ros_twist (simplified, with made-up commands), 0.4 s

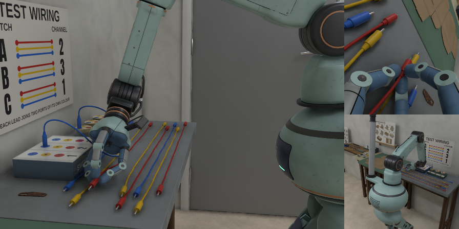R 465 232 28, 0 85 -53, 86 26 43, 5, tips 0 -10 147, 11 7 146, -8 4 146. Base. Camera 224 885 308, 13 -97 -22, -99 -14 0

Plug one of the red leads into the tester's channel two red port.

twist: {linear: {x: 0.006, y: -0.005, z: 0.139}, angular: {x: -0.36, y: 0.06, z: -0.17}}
gripper: {position: 0.000}
thumb: {thumb_x: 0.000, thumb_y: 0.021, thumb_z: -0.011}
index: {index_x: -0.019, index_y: -0.009, index_z: -0.009}
middle: {middle_x: 0.025, middle_y: -0.018, middle_z: -0.017}
cmd_vel: {linear: {x: 0.000, y: 0.000}, angular: {z: 0.000}}
